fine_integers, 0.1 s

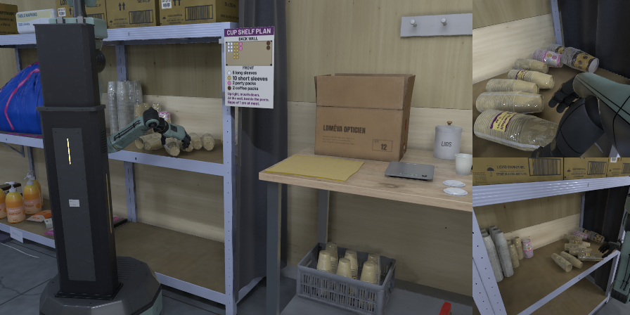R 240 -344 912, 65 27 -71, 38 -92 -1, 82, tips 20 3 149, 27 104 150, 5 105 150, -16 105 145. Base. Camera -1814 -900 1326, 97 11 -23, 11 -99 -1
23983,-34359,91229,-27169,-5357,-11221,8183,1967,346,14855,2740,10414,14957,491,10463,14957,-1633,10468,14524,0,0,0

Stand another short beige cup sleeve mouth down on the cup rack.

24844,-33971,88919,-27201,-5332,-11220,7734,1967,446,14855,2740,10414,15057,591,10463,14957,-1627,10476,14512,-1,1,-1
